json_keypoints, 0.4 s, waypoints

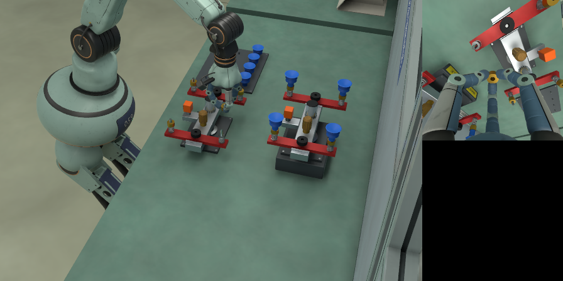R 437 -147 163, 0 0 -100, -50 87 0, 15, tips 0 -16 146, 14 8 147, -14 8 146. Base. Camera 808 -1449 1230, -23 71 -66, 96 30 -1
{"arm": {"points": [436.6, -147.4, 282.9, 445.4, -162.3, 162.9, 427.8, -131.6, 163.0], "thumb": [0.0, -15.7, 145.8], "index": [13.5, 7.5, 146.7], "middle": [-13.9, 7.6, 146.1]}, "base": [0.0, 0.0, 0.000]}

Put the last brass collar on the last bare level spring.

{"arm": {"points": [445.4, -205.6, 273.1, 450.3, -214.4, 153.1, 439.9, -196.7, 153.1], "thumb": [0.0, -4.1, 139.8], "index": [-3.9, -1.9, 136.3], "middle": [1.8, 0.0, 137.5]}, "base": [0.1, -0.4, 0.000]}
